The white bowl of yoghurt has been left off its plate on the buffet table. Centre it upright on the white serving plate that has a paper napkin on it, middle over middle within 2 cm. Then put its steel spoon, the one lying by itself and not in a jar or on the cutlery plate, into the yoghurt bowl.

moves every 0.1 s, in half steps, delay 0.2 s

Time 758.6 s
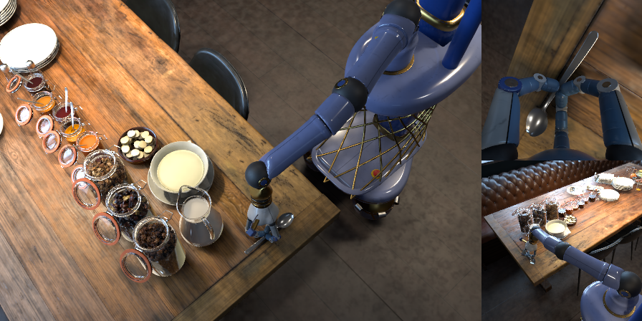C561 R499845373506593464440532573002t500487632i505504629m494503629e559766442

hold
R500502502
R500494502
R500484500
R500472500t500515488i484490485m516492486e512484492
R500460500t500512491i488492490m511494491e513480494
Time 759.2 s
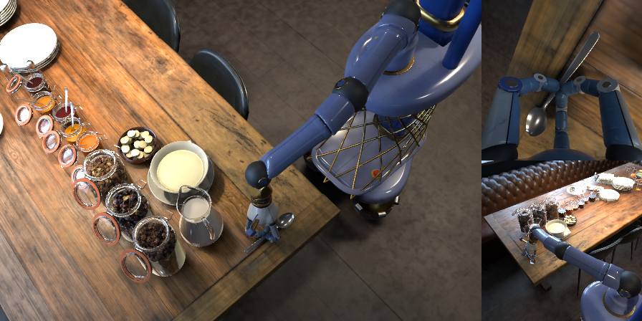C561 R499844374506593465440532573001t500488632i505504629m494503629e560765442

R500454500e511474498
R500452500
R500448500t500512490
R502456500500500500500
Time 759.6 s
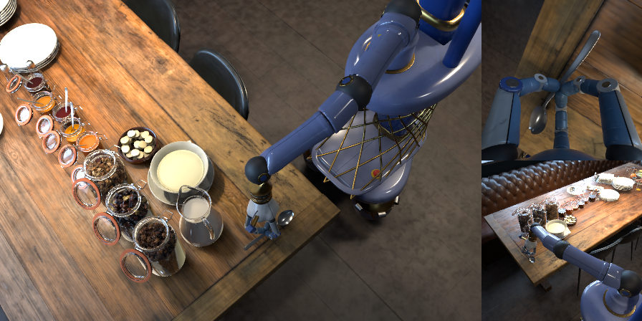C561 R499837374506593464440532573001t500488633i505504629m494503629e561761441

R500470500
R500484502
R500492502
hold
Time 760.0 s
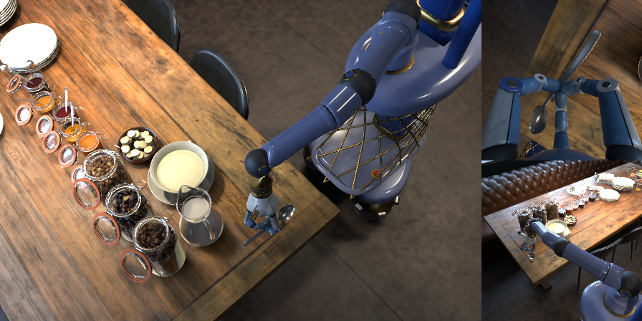C561 R499828374505593464440532573001t500488633i505504629m494503629e563755441

hold
R500500500
R497494506500502502500
R494486519499502504500
R494476535499502508500
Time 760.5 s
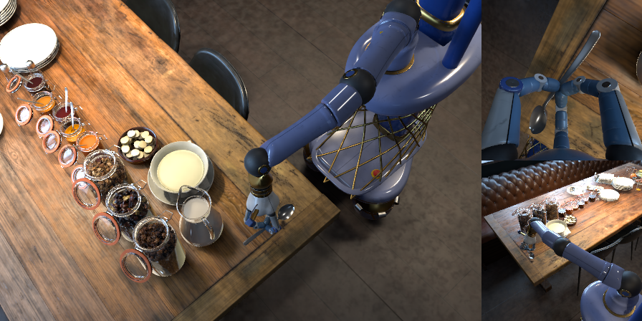C561 R499827374506593464440532573001t500488633i505504629m494503629e563755441

R491464549498504512500
R486456565497506514500t500514488i486492488m513493488
R484448576497508516500t500515487i485491486m515492486
R481444584497508516500t500517485i483489483m517491484e543432510
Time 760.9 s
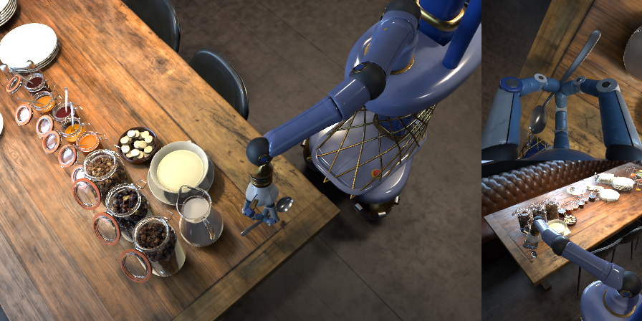C561 R497822382498593462440529574001t500488633i505504629m494503629e571742439

R478444585499508518500
R472446584499508518500t500519485i481489483m519490483
R467448583499508518500
R458452584496508520500e512456523
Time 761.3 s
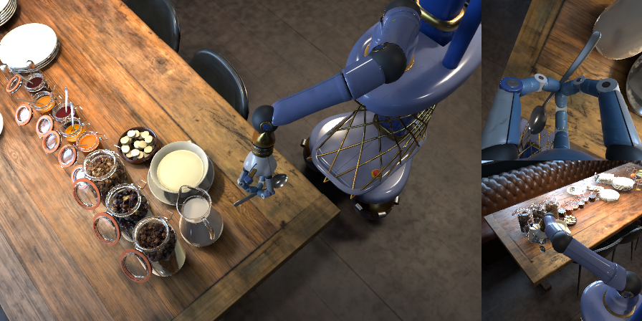C561 R494812397486591460441525577001t500488633i505504629m494503629e578731441

R451456579496510522500
R442462573496510522500t500517484i482490484m517491484
R431470569496510520500t500514488i487492489m513493489
R422482561496510520500e467502514
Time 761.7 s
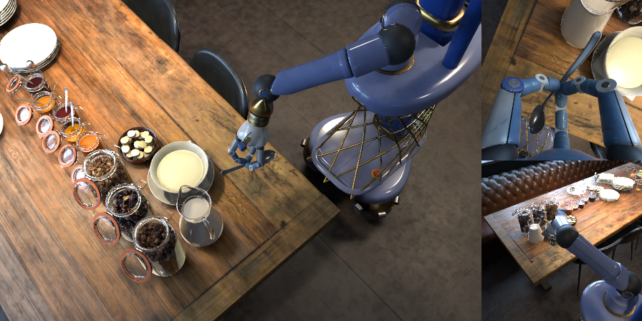C561 R485802415471586459442519580000t500489634i505504630m494503630e580721446

R414490549496508522500e460516509
R408496538496508522500t500515487i486492488m514493488e452524507
R403500529496510522500t500516485i484490485m516492485e448530507
R402502515496508520500t500518483i482489483m518491483e446540506
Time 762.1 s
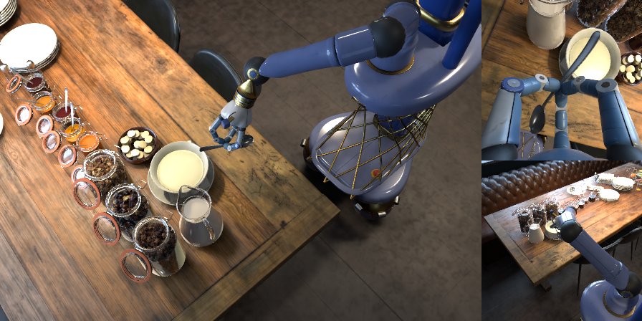C561 R466797429454579459446512583000t500489634i505504630m494503630e570722451

R403504499497506516500i481489482m519490482e440552507
R402506480496504511500e435562511
R405508464497504508500e432572514
R411516453497502508500
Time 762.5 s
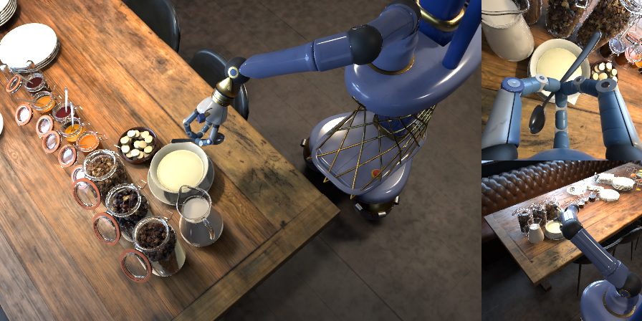C561 R445798431443572460449507586000t500489634i505504630m494503630e557732453

R420524451496502509500
R438538458
R462552473
R482554487
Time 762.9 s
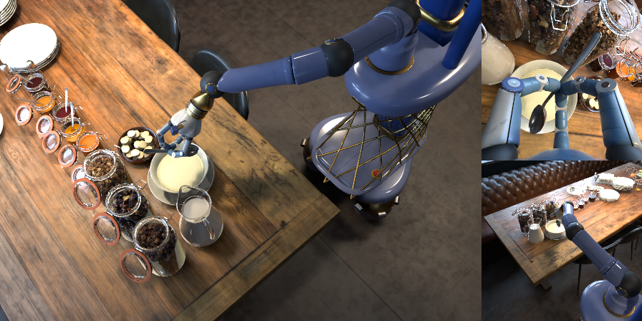C561 R426801423439569461451505587000t500489634i505504630m494503630e544749458

R495544495
R501536496t500517484i483490485m517491484
R500532498t500514487i487493490m513493489
R500528500
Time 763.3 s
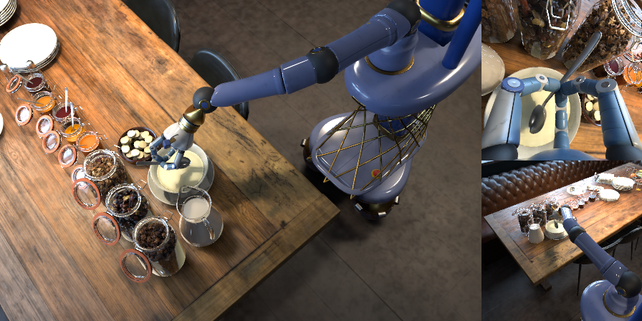C561 R423811421438568461451505587000t500489634i505504630m494502630e541756460

R500526500
R502528500
R500528498
R498526498
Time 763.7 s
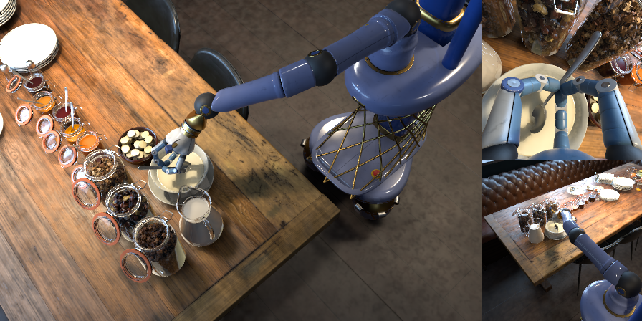C561 R423817420438568460451506587000t500489634i505504630m494503630e540759460

R494526497
R491524494
R489522492
R493516495
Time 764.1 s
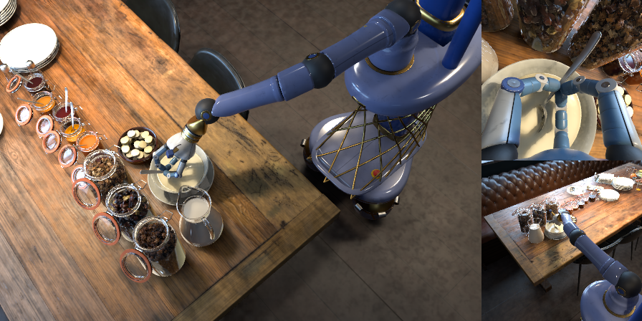C561 R422823420438568460451506587000t500489634i505504630m494503630e539762461

R496508497
hold
hold
hold
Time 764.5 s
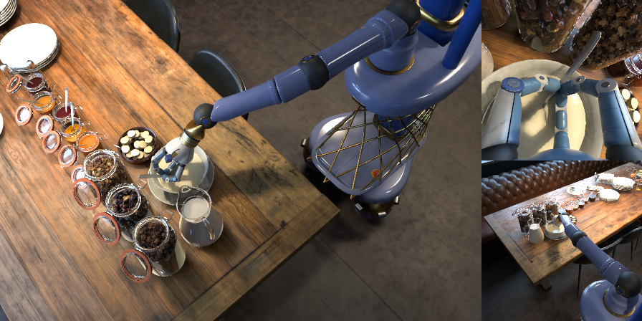C561 R420826419438568461451506587000t500489634i505504630m494503630e536767464

hold
hold
Rt500508494i493497496m507496495
Rt500499500i499500500m501500500
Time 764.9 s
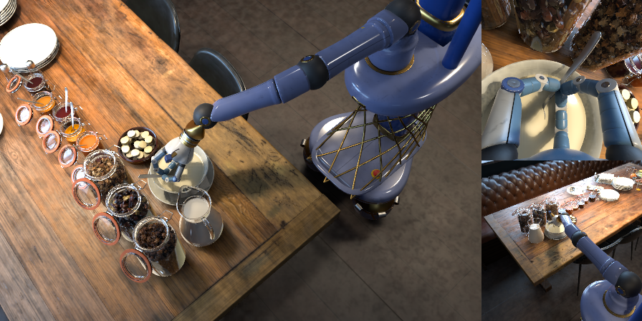C561 R420826419438568460451506587000t500489634i505504630m494503630e536767464

Ri501500500m499500500
Rt500498500i502501500m498501500
Rt500498499i502501499
Rt500497499i502501499m498502499
